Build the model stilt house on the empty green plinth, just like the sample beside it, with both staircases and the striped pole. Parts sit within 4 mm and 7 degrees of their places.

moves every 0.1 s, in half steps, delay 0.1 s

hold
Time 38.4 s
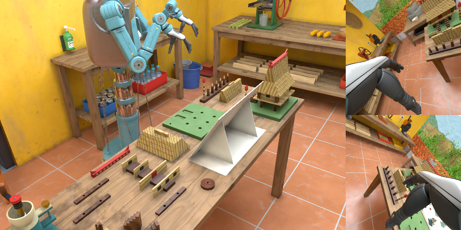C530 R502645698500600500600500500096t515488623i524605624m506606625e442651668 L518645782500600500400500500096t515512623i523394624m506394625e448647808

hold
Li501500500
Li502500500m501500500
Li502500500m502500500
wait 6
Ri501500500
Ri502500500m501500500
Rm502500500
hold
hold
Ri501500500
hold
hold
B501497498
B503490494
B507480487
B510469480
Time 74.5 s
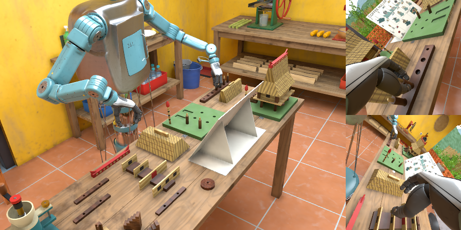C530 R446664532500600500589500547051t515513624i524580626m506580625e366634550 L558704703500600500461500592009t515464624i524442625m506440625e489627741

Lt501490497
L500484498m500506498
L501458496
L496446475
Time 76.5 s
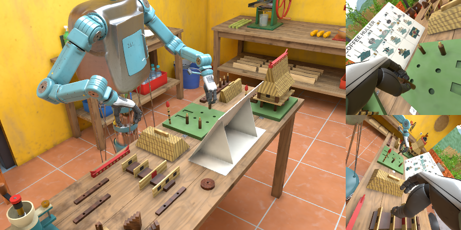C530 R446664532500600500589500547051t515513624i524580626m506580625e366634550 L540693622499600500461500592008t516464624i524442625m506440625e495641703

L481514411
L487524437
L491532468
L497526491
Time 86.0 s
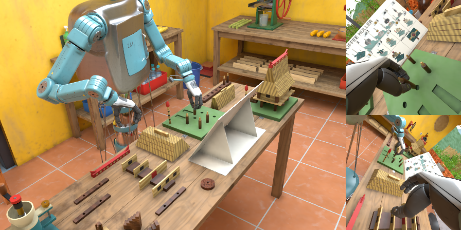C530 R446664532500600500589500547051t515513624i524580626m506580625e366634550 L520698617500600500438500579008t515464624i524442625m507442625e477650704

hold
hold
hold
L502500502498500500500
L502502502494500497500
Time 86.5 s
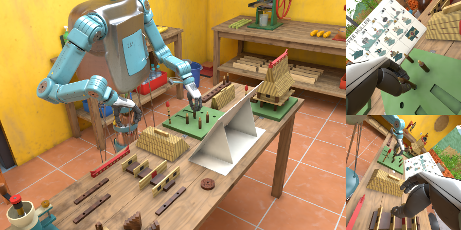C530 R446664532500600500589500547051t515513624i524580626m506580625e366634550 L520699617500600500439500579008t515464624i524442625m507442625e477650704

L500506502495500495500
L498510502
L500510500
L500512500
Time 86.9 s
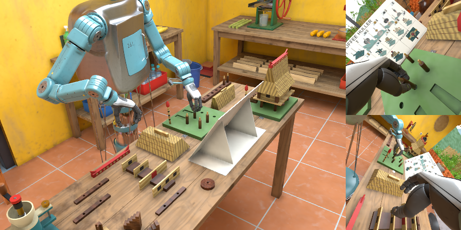C530 R446664532500600500589500546051t515513624i524580626m506580625e366634550 L520700618502600497439504579008t515464624i524442625m507442625e475651705

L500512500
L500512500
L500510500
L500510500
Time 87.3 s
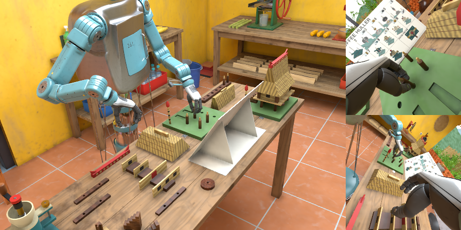C530 R446664532500600500589500547051t515513624i524580626m506580625e366634550 L520703618502600497439504579008t515464624i524442625m507442625e475651705

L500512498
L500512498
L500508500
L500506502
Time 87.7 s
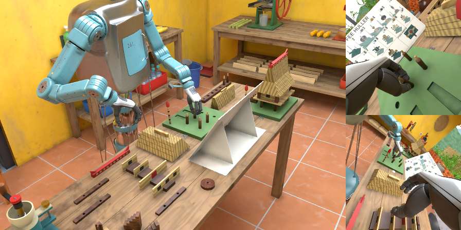C530 R446664532500600500589500547051t515513624i524580626m506580625e366633550 L520705617502600497439504579008t515464624i524442625m507442625e475651704

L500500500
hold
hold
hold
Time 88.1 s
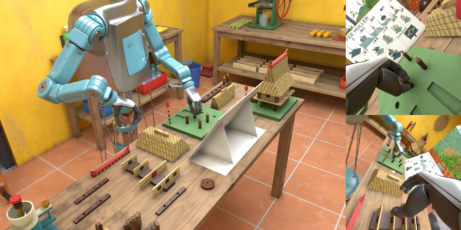C530 R446664532500600500589500547051t515513624i524580626m506580625e366634550 L520704617502600497439504579008t515464624i524442625m507442625e475651704

hold
hold
L500502502t501494498i499503499m500503499
Lt500499500i500501500m500501500
Lt500501500i500499500m500499500
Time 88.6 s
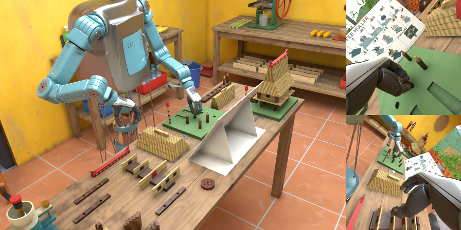C530 R446664532500600500589500547051t515513624i524580626m506580625e366634550 L520704617502600497439504579009t516465624i524441625m507442625e475651704

L500504502t500501500i500498500m500498500
Lt500502500i500498500m500497500
L500496500t500502500i500497500m500497500
L498468500t500508500i500493500m500492500
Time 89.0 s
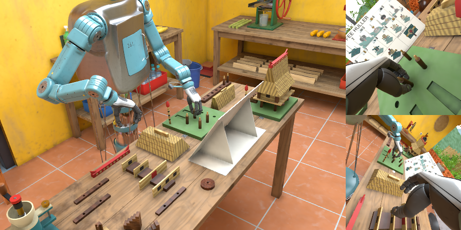C530 R446664532500600500589500547051t515513624i524580626m506580625e366634550 L520705618502600497439504579014t515467624i524438625m507439625e474651704

L499440504t500507500
L510428524500496500500
L524436551500492502500
L539464578502490502500
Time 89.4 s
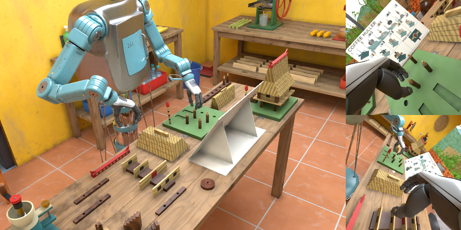C530 R446664532500600500589500547051t515513624i524580626m506580625e366634550 L522692623502600497437504577027t515474624i524432625m507432625e477650710

L550490594502488500500
L554504599502486500500
L554504599500484500500
L552502598500484500500
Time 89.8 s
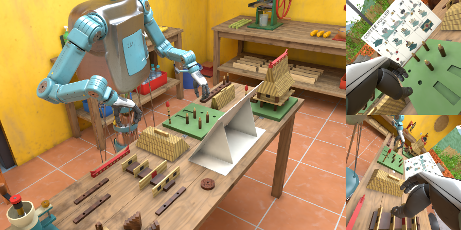C530 R446664532500600500589500547051t515513624i524580626m506580625e366634550 L532691643502600498429503571027t515474624i524432625m507432625e478645724

L551502602502486500500
L551506602502486502500
L553506603502484502500
L555504603502484500500
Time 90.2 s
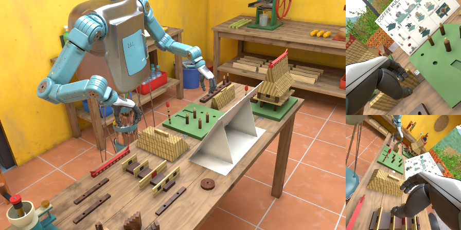C530 R446664532500600500589500547051t515513624i524580626m506580625e366634550 L543692664501600499422501563027t515474624i524432625m507432625e478639736

L555502603500486500500
L553502601500486500500
L551502600502486500500
L549502600502486500500
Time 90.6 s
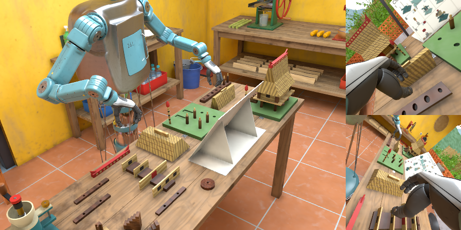C530 R446664532500600500589500547051t515513624i524580626m506580625e366634550 L555692685501600499416501554027t515474624i524432625m507432625e480631745

L547504600500484500500
L547504602500484500500
L547504602502486500500
L548500596502486500500
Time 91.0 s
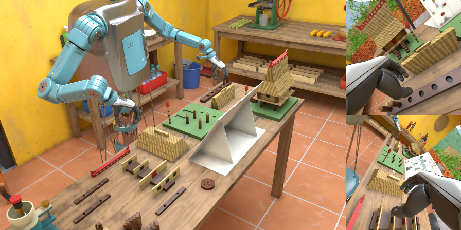C530 R446664532500600500589500547051t515513624i524580626m506580625e366634550 L565693706500600499411501545027t515474624i524432625m507432625e482625750

L543500589502488500500
L535500569500490500500
L524502547500494500500
L512502522
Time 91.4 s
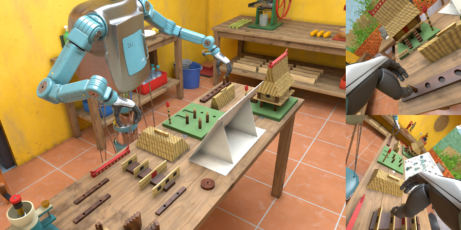C530 R446664532500600500589500547051t515513624i524580626m506580625e366634550 L572693721500600499408500539027t515474624i524432625m507432625e485622750

L505502507502498500500
hold
hold
hold
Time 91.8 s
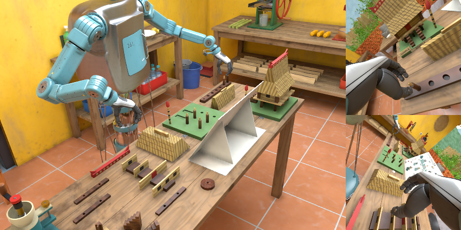C530 R446664532500600500589500547051t515513624i524580626m506580625e366634550 L573693722500600500407500538027t515474624i524432625m507432625e485622749

L498528498
L500554498t500497500i499503500m500503500
L500558498t500492500i499505500m500509500
L502544500t500490500i500505500m500510500
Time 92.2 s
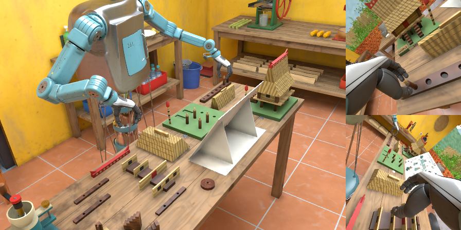C530 R446664532500600500589500547051t515513624i524580626m506580625e366634550 L573701722499600500407500538021t515471624i524435626m507435625e486626745

L500526500t500496500i500505500m500505500
Lt500496500i500505500m500503500
Lt500499499i500502499m500502499
Lt501494498i499503499m499504499
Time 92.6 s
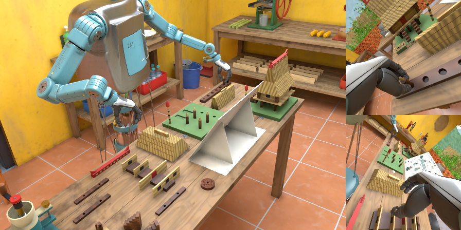C530 R446664532500600500589500547051t515513624i524580626m506580625e366634550 L573705722500600500407500538011t515466624i524439626m507442625e487628743

Lt501489496i499504498m499505497
Lt501488496i499505498
Lt501491498m500503499
Lt500495499m500501500
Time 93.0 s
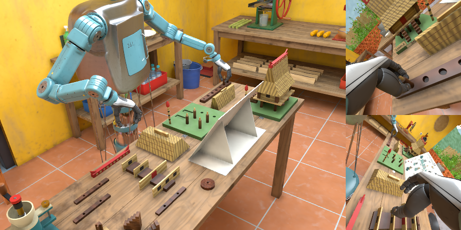C530 R446664532500600500589500547051t515513624i524580626m506580625e366634550 L573705722500600500407500538007t515463623i524439625m506444624e487628743

hold
L500484500t500494498m500502499
L498458500t501494498
L496440479
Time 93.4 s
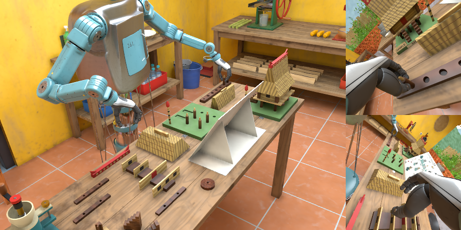C530 R446664532500600500589500547051t515513624i524580626m506580625e366634550 L573701722500600500407500538007t515464624i524439625m506444624e486626746

L489442445
L484448418
L478456407t501492498i499506499
L477460402t501491497i499507498m500503499
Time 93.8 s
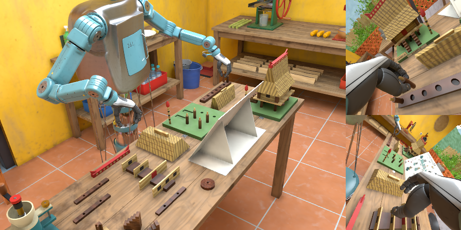C530 R446664532500600500589500546051t515513624i524580626m506580625e366634550 L570690707500600501407500538007t515464624i524439625m506444624e484625748

L477464402t501490497
L475466400
L472470396t501490497i498507498m500504499
L472478394
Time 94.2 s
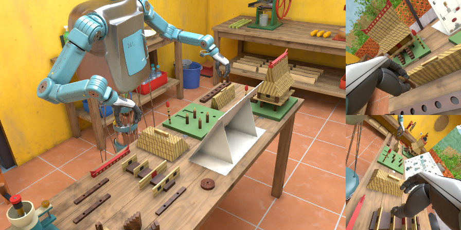C530 R446664532500600500589500547051t515513624i524580626m506580625e366634550 L564682686500600500407500538007t515463624i524439625m506444624e486630742

L474486396
L472496396
L470504393
L472510394t501494498i499506498m500501499
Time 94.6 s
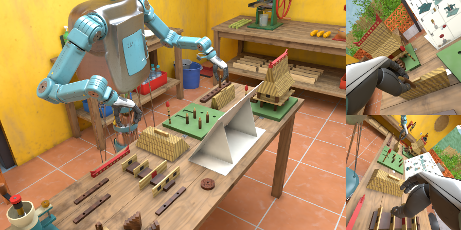C530 R446664532500600500589500547051t515513624i524580626m506580625e366634550 L558681664500600500407499538007t515463624i523439625m506445625e488638728

L474514394t501492498i499507498m500502499
L474520396t501493498i499506498m500501499
L474526396
L475530398t501493498
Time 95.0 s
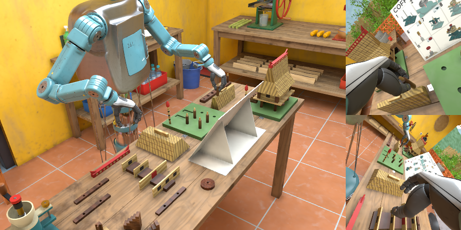C530 R446664532500600500589500547051t515513624i524580626m506580625e366633550 L553685642499600500407499538007t515464624i523439625m506444624e488644711

L471532397e498512420
L474534406t501492497m500502499
L477540421t501490497i499507498m500503499
L485542445t501489497i499508498
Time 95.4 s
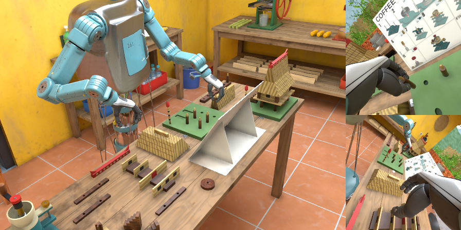C530 R446664532500600500589500547051t515513624i524580626m506580625e366633550 L547693623499600501407499538007t515464624i524439625m506444624e487646695

L495540473
L499528492i499509497m500504498
L500514500t501491497i498508497m500503499
Lt501494498i498507498m500502500
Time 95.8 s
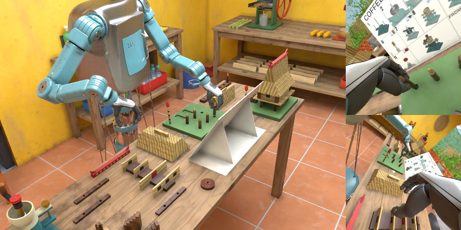C530 R446664532500600500589500547051t515513624i524580626m506580625e366633550 L547698619500600500407499538006t514463624i524440625m506444625e486646691

Li498506498
Li499506498
L500500500498500500500m500501499
L500500502496500499500i499505498
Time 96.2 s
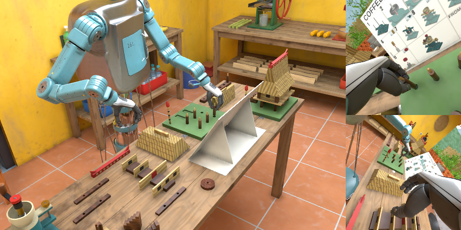C530 R446664532500600500589500547051t515513624i524580626m506580625e366633550 L547699619500600500407500538007t514464624i524440625m506445625e486646692

L497502504494500499500t501494498
L497502504494500499500t501493498i499506498
L497504504496500499500t501492498
L500506502
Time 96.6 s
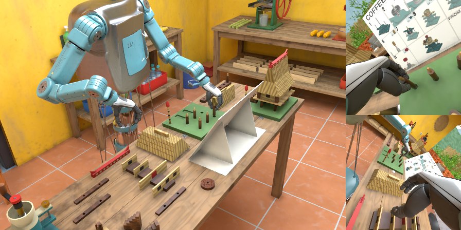C530 R446664532500600500589500547051t515513624i524580626m506580625e366633550 L546699620500600496407502538007t515464624i524439625m506444625e485647694

L500510500498500500500m500502499
L498512498
L498512500
L500510500
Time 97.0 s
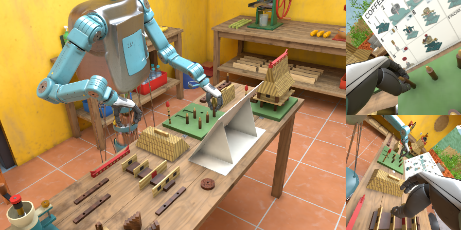C530 R446664532500600500589500547051t515513624i524580626m506580625e366633550 L546701620500600495407502538007t514464624i524439625m506444625e484647693

L500510500
L500510500
L500512500
L500512500
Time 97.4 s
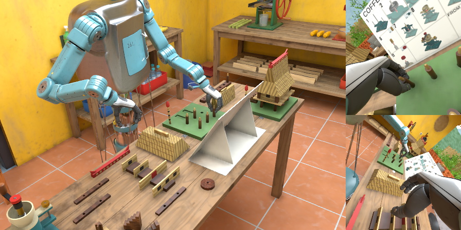C530 R446664532500600500589500547051t515513624i524580626m506580625e366633550 L546703620500600495407502538007t514464624i524439625m506444625e484647693

L500510498
L500506500
Lt502492497i498507498
L500500500t503490496i498508497m500503499
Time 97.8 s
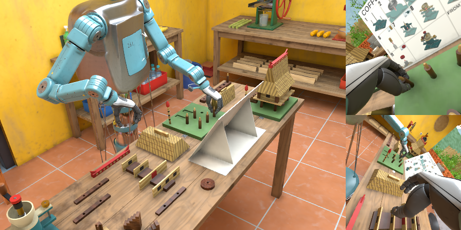C530 R446664532500600500589500547051t515513624i524580626m506580625e366633550 L546704620501600495407502538007t514464624i524439625m506444624e484647693

hold
Lt502490497
Li499508498
hold
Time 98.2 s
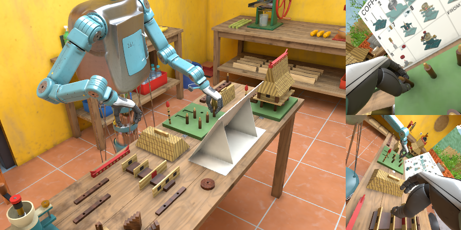C530 R446664532500600500589500547051t515513624i524580626m506580625e366633550 L546704620500600495407502538007t515464624i524440625m506445624e484647693

hold
L498502500t501494498i499505498m500501499
Lt500499500i500501500m500501500
Lt500501500i500499500m500499500
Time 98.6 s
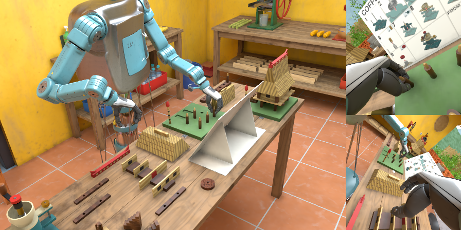C530 R446664532500600500589500547051t515513624i524580626m506580625e366633550 L546704620501600495407502538007t515464624i524439625m506445624e484647693

Lt500501500i500498500m500498500
Lt500502500i499498500m500497500
L500496500t500503500i499497500m500497500
L500468500t500508500i500493500m500490501
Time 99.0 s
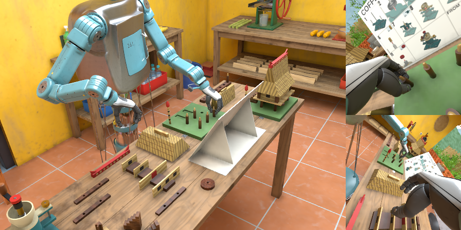C530 R446664532500600500589500546051t515513624i524580626m506580625e366634550 L546704620500600495407502538013t515467624i524437626m506442625e484647693

L503440505i500494500
L508428526500496500500i500497499m500493500
L515434553502492502500t500503500i500500499m500497500
L522454581502490502500i500501500
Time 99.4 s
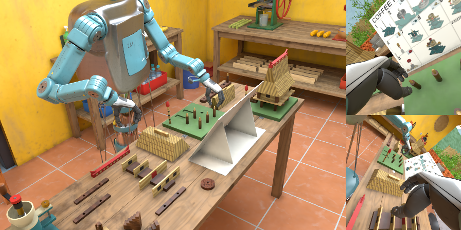C530 R446664532500600500589500547051t515513624i524580626m506580625e366633550 L547691625500600495406502535026t515474624i524432625m506433625e485647698

L531474599502488500500
L534484609502486500500
L533486611502484500500e501484575
L534488607502484500500
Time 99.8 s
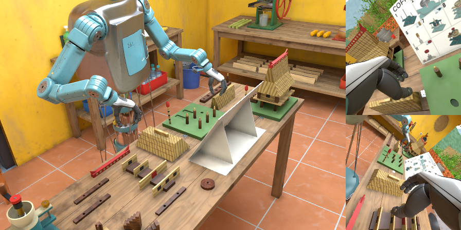C530 R446664532500600500589500547051t515513624i524580626m506580625e366633550 L554687647500600497403501526027t514474624i524432625m506432625e485645713

L535490604502486500500
L534496606502486500500
L534500607502486500500
L530504609502484500500
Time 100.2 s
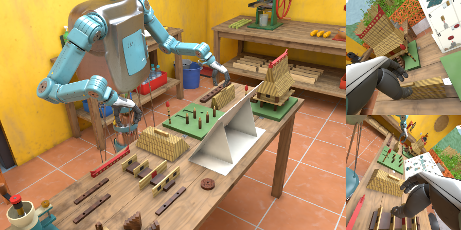C530 R446664532500600500589500546051t515513624i524580626m506580625e366633550 L561685669500600498401501516027t514475624i524432625m506432625e485641726

L529506611502484500500
L529510611500486500500
L532512609500486500500
L534514609502484500500
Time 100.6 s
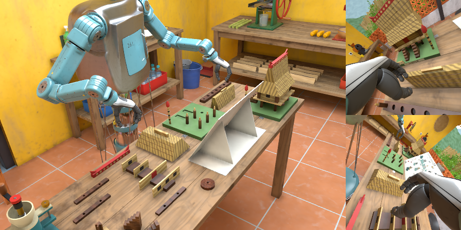C530 R446664532500600500589500547051t515513624i524580626m506580625e366633550 L567687692500600498400501505027t514475624i524432625m506432625e483636736

L534516609502484500500
L533516611502486500500e505474531
L533516611502486500500e510474526
L533516603502486500500
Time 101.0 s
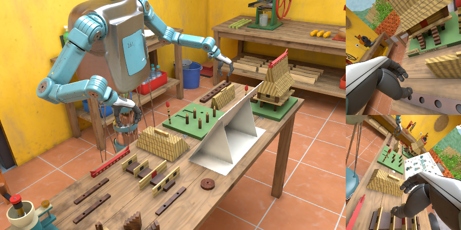C530 R446664532500600500589500547051t515513624i524580626m506580625e366634550 L575691715500600499400500494027t514475624i524432625m506432625e484631742

L531514589502488500500
L523510567502490500500
L514506547
L506504525500496498500
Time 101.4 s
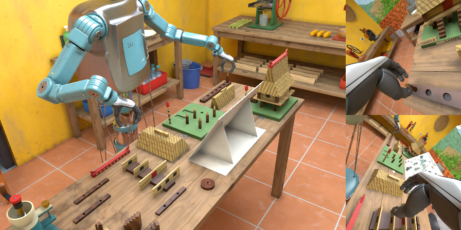C530 R446664532500600500589500547051t515513624i524580626m506580625e366634550 L580693730499600500401499488027t514475624i524432625m506432625e486629743

hold
hold
hold
hold
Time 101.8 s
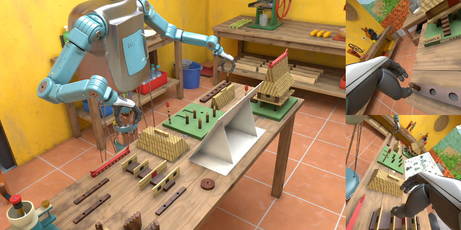C530 R446664532500600500589500547051t515513624i524580626m506580625e366634550 L580693731500600500401500486027t514475624i524432625m506432625e486629743

L498528500
L498552500t501498500i500503500m500502500
L500556500t501492500i500508500m500508500
L502542500t501498500i500501500m500501500
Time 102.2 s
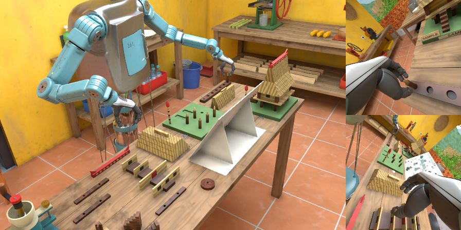C530 R446664532500600500589500547051t515513624i524580626m506580625e366634550 L580701731500600499401500487022t515472624i524435625m506435625e487631739

L500524502t500495499i500502499m500502499
Lt500498500i500504500m500504500
L500500500i500504500m500504500
Lt500498501i500504501m500504501
